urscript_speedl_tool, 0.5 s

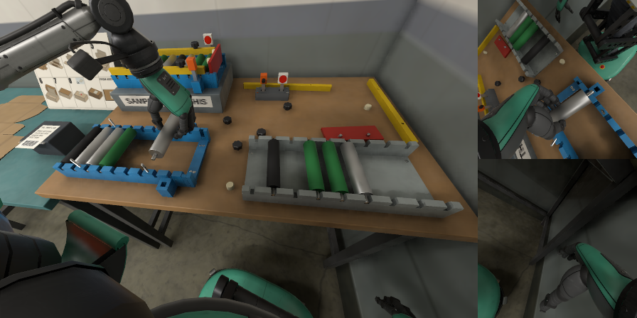R 326 642 -62, 0 100 0, 40 0 92, 96, tips 15 -12 123, 21 106 124, 4 106 125, -13 107 122, -28 104 102. L -191 268 318, -46 88 10, -87 -47 13, 25, tips 14 -28 124, 21 -68 125, 4 -68 126, -12 -69 121, -28 -65 110. Base. Head 24 42. Camera 1244, -6 78 63, 100 7 0

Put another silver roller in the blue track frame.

speedl(in_tool([0.000, 0.000, 0.000, 0.00, 0.00, 0.00]), a=5) # right
rq_move(0) # right
set_thumb([0.000, 0.000, 0.000]) # right
set_index([0.000, 0.000, 0.000]) # right
set_middle([0.000, 0.000, 0.000]) # right
set_ring([0.000, 0.000, 0.000]) # right
set_little([0.000, 0.000, 0.000]) # right
speedl(in_tool([-0.001, 0.179, 0.095, -0.11, -0.01, 0.02]), a=5) # left
rq_move(227) # left
set_thumb([0.000, 0.000, 0.000]) # left
set_index([0.000, 0.000, 0.000]) # left
set_middle([0.000, 0.000, 0.000]) # left
set_ring([0.000, 0.000, 0.000]) # left
set_little([0.000, 0.000, 0.000]) # left
set_base([0.000, 0.000, 0.000])
set_head([0.00, 0.00])
